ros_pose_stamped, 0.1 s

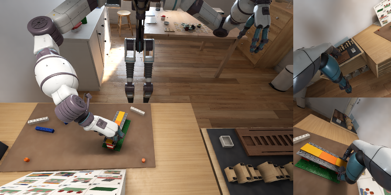R 811 -164 84, -3 4 -100, 34 94 2, 13, tips 23 34 133, 26 80 135, 9 54 86. L 454 544 412, 0 0 -100, -100 0 0, 119, tips 21 13 152, 30 -130 154, 6 -130 154. Base. Camera 1140 -51 748, -66 9 -74, 6 100 6
right_pose: {position: {x: 0.8108, y: -0.1638, z: 0.0839}, orientation: {x: -0.174, y: -0.985, z: -0.016, w: 0.017}}
right_gripper: {position: 0.0128}
right_thumb: {thumb_x: 0.0233, thumb_y: 0.0340, thumb_z: 0.1335}
right_index: {index_x: 0.0259, index_y: 0.0802, index_z: 0.1354}
right_middle: {middle_x: 0.0087, middle_y: 0.0543, middle_z: 0.0857}
left_pose: {position: {x: 0.4541, y: 0.5442, z: 0.4124}, orientation: {x: 0.707, y: -0.707, z: 0.001, w: 0.000}}
left_gripper: {position: 0.1190}
left_thumb: {thumb_x: 0.0214, thumb_y: 0.0135, thumb_z: 0.1519}
left_index: {index_x: 0.0299, index_y: -0.1296, index_z: 0.1536}
left_middle: {middle_x: 0.0057, middle_y: -0.1301, middle_z: 0.1545}
base: {forward: 0.0000, left: 0.0000, turn_left: 0.000}

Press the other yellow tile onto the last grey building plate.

right_pose: {position: {x: 0.8108, y: -0.1639, z: 0.0843}, orientation: {x: -0.174, y: -0.985, z: -0.016, w: 0.017}}
right_gripper: {position: 0.0133}
right_thumb: {thumb_x: 0.0233, thumb_y: 0.0331, thumb_z: 0.1334}
right_middle: {middle_x: 0.0087, middle_y: 0.0543, middle_z: 0.0856}
left_pose: {position: {x: 0.4545, y: 0.5443, z: 0.4123}, orientation: {x: 0.707, y: -0.707, z: 0.001, w: 0.000}}
base: {forward: 0.0001, left: 0.0000, turn_left: 0.000}
